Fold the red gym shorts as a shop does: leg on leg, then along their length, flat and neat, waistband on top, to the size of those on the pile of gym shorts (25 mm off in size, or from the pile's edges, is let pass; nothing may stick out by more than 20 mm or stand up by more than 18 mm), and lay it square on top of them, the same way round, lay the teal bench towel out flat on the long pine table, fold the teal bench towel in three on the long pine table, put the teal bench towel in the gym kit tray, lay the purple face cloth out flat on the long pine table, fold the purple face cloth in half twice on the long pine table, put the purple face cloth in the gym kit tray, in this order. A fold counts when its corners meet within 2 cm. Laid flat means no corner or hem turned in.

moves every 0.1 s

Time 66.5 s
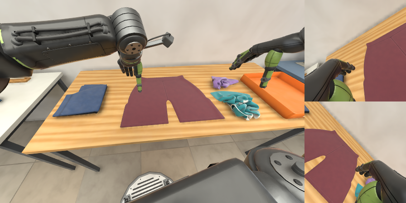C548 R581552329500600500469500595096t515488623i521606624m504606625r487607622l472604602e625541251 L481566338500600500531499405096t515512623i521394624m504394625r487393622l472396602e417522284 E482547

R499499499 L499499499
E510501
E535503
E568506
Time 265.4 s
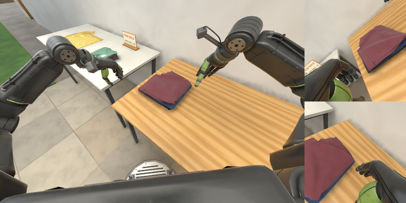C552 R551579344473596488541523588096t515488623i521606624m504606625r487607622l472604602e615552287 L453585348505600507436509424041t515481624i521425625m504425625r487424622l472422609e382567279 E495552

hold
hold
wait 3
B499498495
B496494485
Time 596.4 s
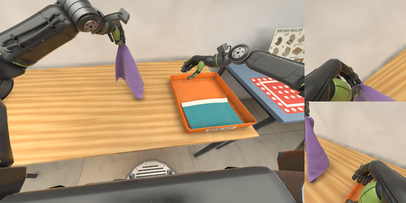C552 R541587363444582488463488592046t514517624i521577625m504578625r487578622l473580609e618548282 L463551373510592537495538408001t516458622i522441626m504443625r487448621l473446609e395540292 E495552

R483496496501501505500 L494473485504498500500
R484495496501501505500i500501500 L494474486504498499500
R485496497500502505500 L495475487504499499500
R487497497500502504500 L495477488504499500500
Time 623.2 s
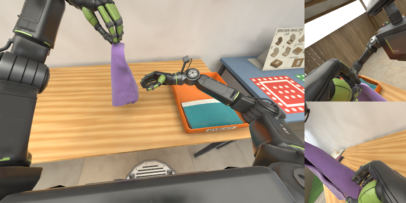C552 R488585338422518440440506580035t515522624i521572625m504572625r488573622l472574609e597582296 L467534337539588472421547539000t518457623i521441626m504446624r487449621l473448609e412542302 E495552

R502486501500499501500
R501486500e501492503
R500488500
R500492499
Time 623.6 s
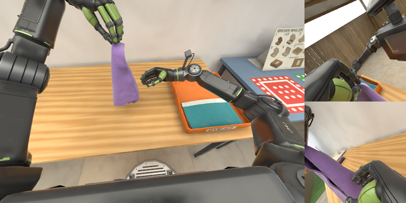C552 R489580339422517439439505579035t515522624i521572625m504572625r488573622l472574609e598579298 L467534337539588472421547539000t518457623i521441626m504446624r487449621l473448609e412542302 E495552

hold
hold
hold
hold
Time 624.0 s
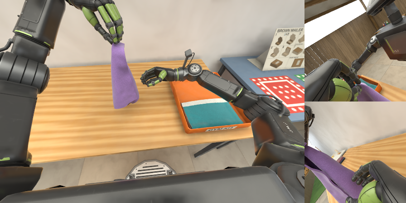C552 R489580339422517439439505579035t515522624i521572625m504572625r488573622l472574609e598579298 L467534337539588472421547539000t518457623i521441626m504446624r487449621l473448609e412542302 E495552

R500499499
hold
hold
hold
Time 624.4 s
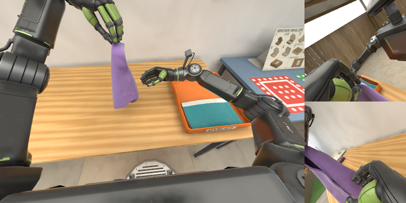C552 R489580339422517439439505579035t515522624i521572625m504572625r488573622l472574609e598579298 L467534337539588472421547539000t518457623i521441626m504446624r487449621l473448609e412542302 E495552

hold
hold
hold
hold
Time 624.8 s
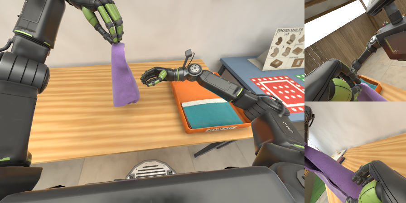C552 R489580339422517439439505579035t515522624i521572625m504572625r488573622l472574609e598579298 L467534337539588472421547539000t518457623i521441626m504446624r487449621l473448609e412542302 E495552

hold
hold
hold
hold
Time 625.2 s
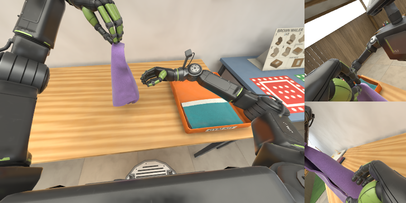C552 R489580339422517439439505579035t515522624i521572625m504572625r488573622l472574609e598579298 L467534337539588472421547539000t518457623i521441626m504446624r487449621l473448609e412542302 E495552

hold
hold
hold
hold
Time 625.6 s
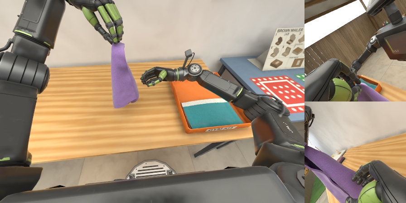C552 R489580339422517439439505579035t515522624i521572625m504572625r488573622l472574609e598579298 L467534337539588472421547539000t518457623i521441626m504446624r487449621l473448609e412542302 E495552

hold
hold
hold
hold
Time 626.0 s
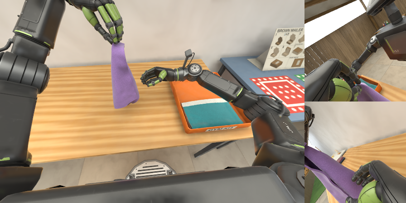C552 R489580339422517439439505579035t515522624i521572625m504572625r488573622l472574609e598579298 L467534337539588472421547539000t518457623i521441626m504446624r487449621l473448609e412542302 E495552

hold
hold
hold
hold
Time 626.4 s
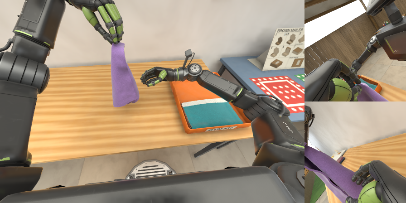C552 R489580339422517439439505579035t515522624i521572625m504572625r488573622l472574609e598579298 L467534337539588472421547539000t518457623i521441626m504446624r487449621l473448609e412542302 E495552

hold
hold
hold
hold
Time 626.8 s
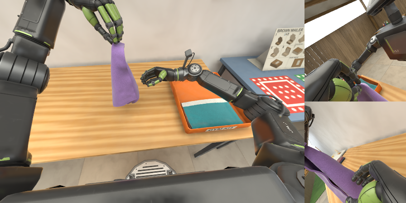C552 R489580339422517439439505579035t515522624i521572625m504572625r488573622l472574609e598579298 L467534337539588472421547539000t518457623i521441626m504446624r487449621l473448609e412542302 E495552

hold
hold
hold
hold
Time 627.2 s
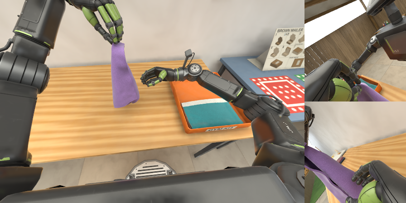C552 R489580339422517439439505579035t515522624i521572625m504572625r488573622l472574609e598579298 L467534337539588472421547539000t518457623i521441626m504446624r487449621l473448609e412542302 E495552

hold
hold
hold
hold
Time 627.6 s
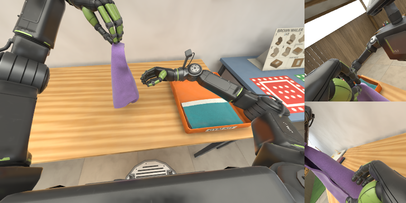C552 R489580339422517439439505579035t515522624i521572625m504572625r488573622l472574609e598579298 L467534337539588472421547539000t518457623i521441626m504446624r487449621l473448609e412542302 E495552

R498497497
R496495496
R495495495
R494495494
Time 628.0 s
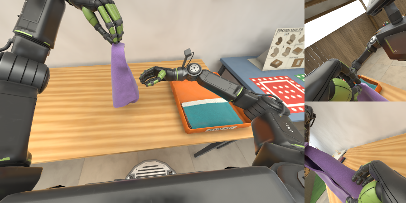C552 R487578337422517439439505579035t515522624i521572625m504572625r488573622l472574609e598578298 L467534337539588472421547539000t518457623i521441626m504446624r487449621l473448609e412542302 E495552

R494495494
R494495494
R493497493
R493498493
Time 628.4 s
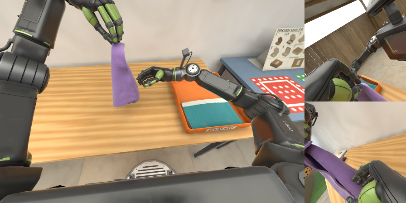C552 R485577335422517439439505579035t515522624i521572625m504572625r488573622l472574609e598577298 L467534337539588472421547539000t518457623i521441626m504446624r487449621l473448609e412542302 E495552

R493499493
R493500492
R493503491
R494505492
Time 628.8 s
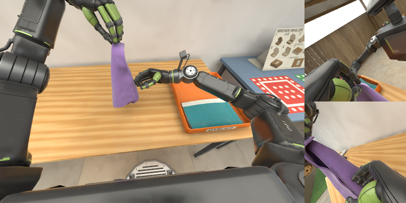C552 R482578332422517439439505579035t515522624i521572625m504572625r488573622l472574609e597578299 L467534337539588472421547539000t518457623i521441626m504446624r487449621l473448609e413542302 E495552

R494507492
R494507492
R495507493
R496508493
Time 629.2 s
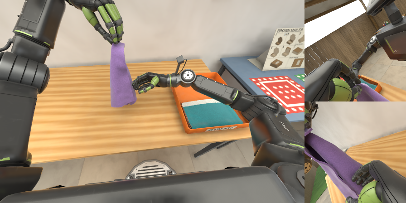C552 R480581329422517439439505579035t515522624i521572625m504572625r488573622l472574609e597579298 L467534337539588472421547539000t518457623i521441626m504446624r487449621l473448609e413542302 E495552

R496509493
R496509494
R496509495
R496509495
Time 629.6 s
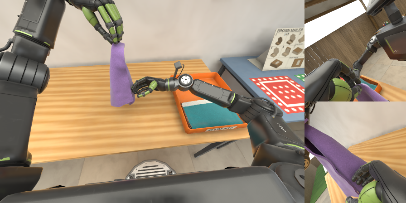C552 R478586327422517439439505579035t515522624i521572625m504572625r488573622l472574609e596582298 L467534337539588472421547539000t518457623i521441626m504446624r487449621l473448609e413542303 E495552

R496508494
R496508494
R497508495
R499508496
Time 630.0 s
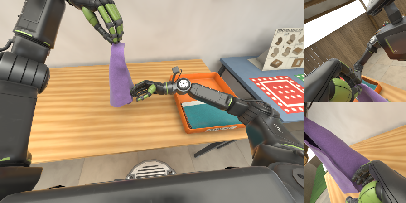C552 R477590325422517439439505579035t515522624i521572625m504572625r488573622l472574609e595584297 L467534337539588472421547539000t518457623i521441626m504446624r487449621l473448609e413542303 E495552

R500508497
R500507497
R499507497
R499506497
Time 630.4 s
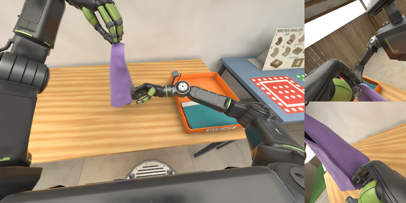C552 R476593324422517439439505579035t515522624i521572625m504572625r488573622l472574609e595587296 L467534337539588472421547539000t518457623i521441626m504446624r487449621l473448609e413542303 E495552

R500506498
R500505498
R500502499500500499500
R500500499
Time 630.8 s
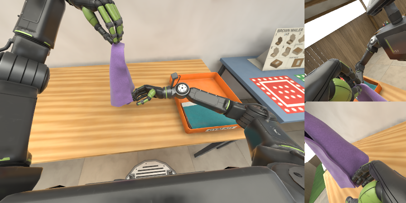C552 R476595324422517439439505579035t515522624i521572625m504572625r488573622l472574609e595588295 L467534337539588472421547539000t518457623i521441626m504446624r487449621l473448609e413542303 E495552

Re501496502
hold
hold
hold
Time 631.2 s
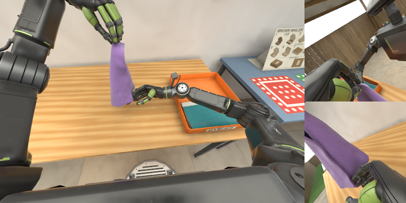C552 R477595324422517439439506579035t515522624i521572625m504572625r488573622l472574609e595587296 L467534337539588472421547539000t518457623i521441626m504446624r487449621l473448609e413542303 E495552

hold
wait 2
R500497499500501500500
R499496499500503500500i500501500m500501500l500501500
R499495500501503500500
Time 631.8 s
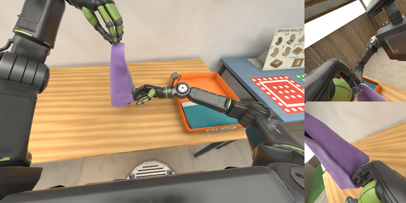C552 R476594324421517441441506580035t515522624i521572625m504572625r488573622l472574609e596586296 L467534337539588472421547539000t518457623i521441626m504446624r487449621l473448609e413542302 E495552

R499495500501503500500t500499500r500501500
R499495499500504500500
R499494499500504500500
R499493500500504500500
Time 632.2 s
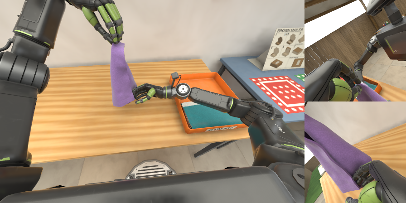C552 R476593325418518445445505584037t515521624i521573625m504573625r487573622l472575609e597583296 L467534337539588472421547539000t518457623i521441626m504446624r487449621l473448609e413542303 E495552

R499493500500504500500t500499500i500501500m500501500l500501500
R498493500500504500500
R498492500500505500500r500501500
R498492500500505500500
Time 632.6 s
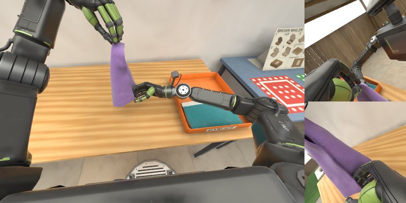C552 R475590325415517451451505587038t515520624i521574625m504574625r487574622l472576609e598579298 L467534337539588472421547539000t518457623i521441626m504446624r487449621l473448609e413542303 E495552

R498491499500505500500t500499500i500501500m500501500r500501500l500501500
R498490499500505500500
R497489499500505500500t500499500r500501500l500501500
R496487499500505500500
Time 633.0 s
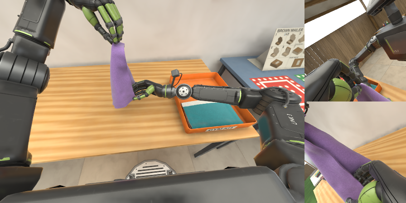C552 R474586326411517457457506590040t515520624i521574625m504574625r487575622l472577609e599567301 L467534337539588472421547539000t518457623i521441626m504446624r487449621l473448609e413542303 E495552

R497486499501505500500t500499500i500501500m500501500r500501500l500501500
R497485499500505500500
R497485500500505500500t500499500m500501500r500501500l500501500
R496486499500505500500
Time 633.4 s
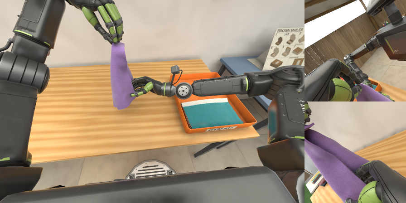C552 R473581326408517464464505593042t515519624i521575625m504575625r487576622l472577609e596550305 L467534337539588472421547539000t518457623i521441626m504446624r487449621l473448609e413542303 E495552

R497488499500505500500t500499500i500501500m500501500r500501500l500501500
R498491499501505500500
R498495498501505500500
R499501498e493490503
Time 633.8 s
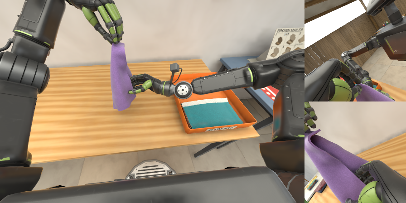C552 R472577326406517471471505596043t514518624i521576626m504576625r487576622l472578610e593541306 L467534337539588472421547539000t518457623i521441626m504446624r487449621l473448609e413542303 E495552

R499506498500501500500e495499503
R499511498e498509503
R500515497e498513503
R501515497e500513502
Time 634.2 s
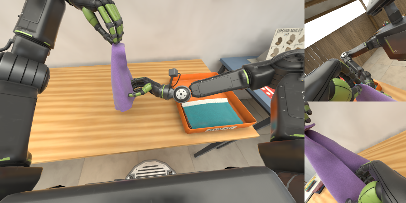C552 R471582326406517472472505596043t514518624i521576626m504576625r487576622l472578610e592543307 L467534337539588472421547539000t518457623i521441626m504446624r487449621l473448609e413543302 E495552

R500515497e500514502
R500513497e501514501
R500511497
R501511497
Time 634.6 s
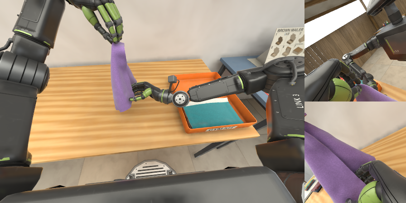C552 R471588325406517472472505596043t514518624i521576626m504576625r487576622l472578610e591548308 L467534337539588472421547538000t518457623i521441626m504446624r487449621l473448609e413542303 E495552

R500509498
R500509498
R500508498
R501507497
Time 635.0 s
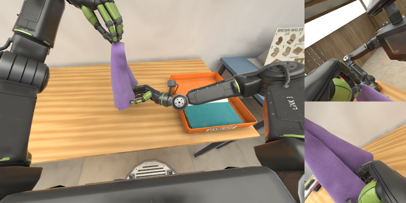C552 R472592324406517471472505596043t514518624i521576625m504576625r487576622l472578610e591551308 L467534337539588472421547539000t518457623i521441626m504446624r487449621l473448609e413542303 E495552

R501506498
hold
hold
R500499499
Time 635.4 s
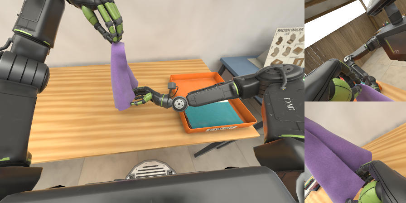C552 R472594324406517472472505596043t514518624i521576626m504576625r487576622l472578610e591553308 L467534337539588472421547539000t518457623i521441626m504446624r487449621l473448609e413542303 E495552

R500499499500500499500
hold
hold
hold
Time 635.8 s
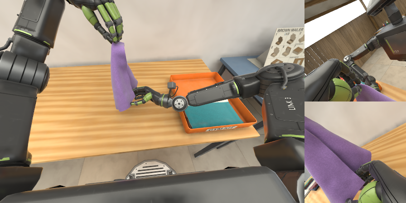C552 R472594324406518472472505596043t514518624i521576626m504576625r487576622l472578610e591552308 L467534337539588472421547539000t518457623i521441626m504446624r487449621l473448609e413542303 E495552

hold
hold
hold
hold
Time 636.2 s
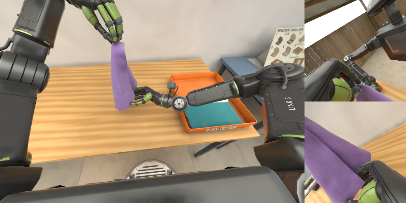C552 R472594324406518472472505596043t514518624i521576626m504576625r487576622l472578610e591552308 L467534337539588472421547539000t518457623i521441626m504446624r487449621l473448609e413542303 E495552

hold
hold
hold
hold
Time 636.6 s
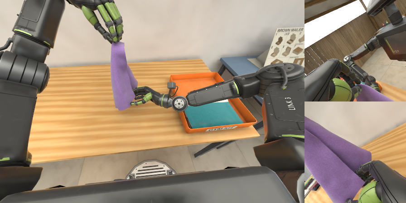C552 R472594324406518472472505596043t514518624i521576626m504576625r487576622l472578610e591552308 L467534337539588472421547539000t518457623i521441626m504446624r487449621l473448609e413542303 E495552

hold
hold
hold
hold
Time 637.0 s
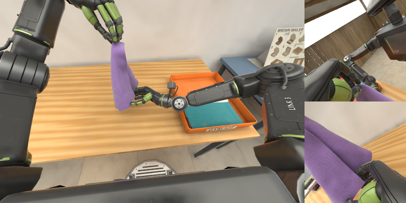C552 R472594324406518472472505596043t514518624i521576625m504576625r487576622l472578610e591552308 L467534337539588472421547539000t518457623i521441626m504446624r487449621l473448609e413542303 E495552

hold
hold
hold
hold
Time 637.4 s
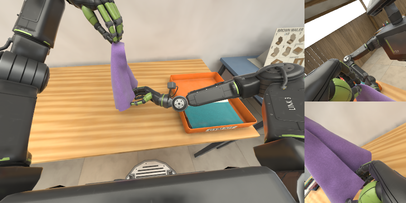C552 R472594324406518472472505596043t514518624i521576626m504576625r487576622l472578610e591552308 L467534337539588472421547539000t518457623i521441626m504446624r487449621l473448609e413542303 E495552

hold
hold
hold
hold
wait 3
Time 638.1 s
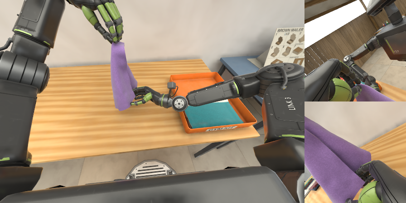C552 R472594324406518472472505596043t514518624i521576626m504576625r487576622l472578610e591552308 L467534337539588472421547539000t518457623i521441626m504446624r487449621l473448609e413542303 E495552

hold
hold
hold
hold
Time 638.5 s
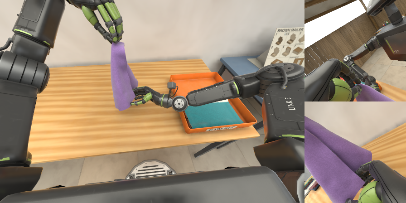C552 R472594324406518472472505596043t514518624i521576626m504576625r487576622l472578610e591552308 L467534337539588472421547539000t518457623i521441626m504446624r487449621l473448609e413542303 E495552

hold
hold
R500499499500498501500i500499500m500499500
R501498499500495501500t501501500r500496500l500496500
R502498499500493500500t501505500i500497500r500494500l500494500
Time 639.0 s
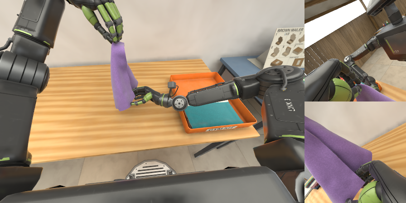C552 R472594324407517468469505595043t515518624i521576625m504576625r487576622l472578610e593554307 L467534337539588472421547539000t518457623i521441626m504446624r487449621l473448609e413542303 E495552

R503499500500492500500t501510498i500495499m500498499e509516493
R504498502500492500500t500499500i500499500m500499500r500499500l500500499e505507496
R504499501500492500500t500499500i500499500m500497500r500502500l500502500e497492502
R503499500500491500500t500500501i500499500m500499500r500498500l500498500e492480506
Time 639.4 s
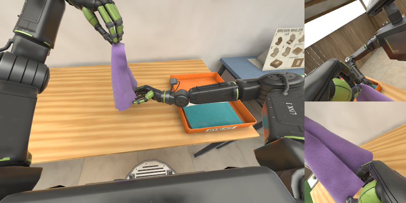C552 R474594325411517458458505591037t515521624i521573625m504574625r487572622l472574609e594557306 L467534337538588472421547539000t518457623i521441626m504446624r487449621l473448609e412543303 E495552

R502498499500490500500t500501500m500497500r501500500l501500500
R502498500500490500500t500503500i500498500m500499500r500495500l500495500
R502497500500490500500t499500500m500498500r500501500l500501500
R502498500500491500500t500503500m500501500r500497500l500497500
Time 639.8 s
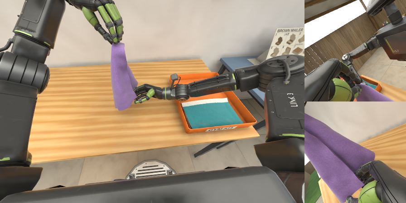C552 R475594325418517445445505584033t515524624i521571625m504572625r488569622l472571609e588546309 L467534337539588472421547539000t518457623i521441626m504446624r487449621l473448609e413542302 E495552

R503498500500492500500t500500501i500499500m500498500r500501500l500501500
R503499499500493500500t500503500i500498500m500499500r500496500l500496500e490494504
R502498499500494500500t500499500i500499500m500498500r500501500l500501500
R501499499500496500500
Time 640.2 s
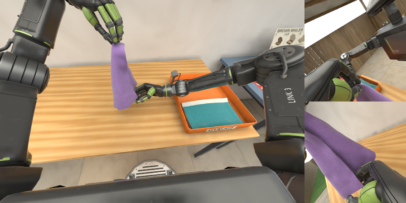C552 R477594324424517437437506577030t515525624i521569625m504570625r488568622l472570609e584542311 L467534337539588472421547539000t518457623i521441626m504446624r487449621l473448609e413542302 E495552

Rr500503500
hold
hold
hold
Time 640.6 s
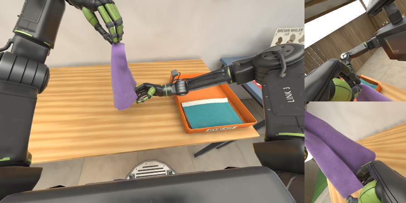C552 R477594324425517436436506576031t515524624i521569625m504570625r488571622l472572609e583541311 L467534337539588472421547539000t518457623i521441626m504446624r487449621l473448609e413542302 E495552

hold
hold
hold
hold
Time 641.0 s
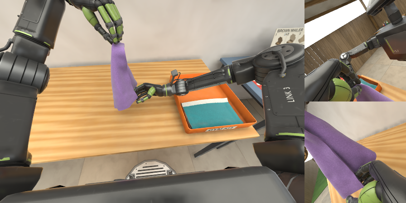C552 R477594324425517436436506576031t515524624i521569625m504570625r488571622l472572609e583541311 L467534337539588472421547539000t518457623i521441626m504446624r487449621l473448609e413542302 E495552

hold
hold
Rt500502500i500498500m500498500r500498500l500498500e501504500
R500498499t500504500m500499500r500494500l500495500e504506499
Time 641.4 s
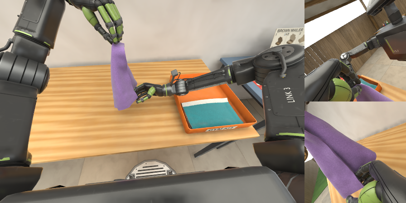C552 R477594324425517436436505576029t515525624i521569625m504569625r488570622l472571609e584541311 L467534337539588472421547538000t518457623i521441626m504446624r487449621l473448609e413542302 E495552

Rt500504500i500496500m500496500r500496500l500496500e504506499
R500498499t500506499m500499500r500495500l500495500
Rt500501500m500497500r500499500l501500500
Rt500506499i500497500m500499500r500496500l500496500
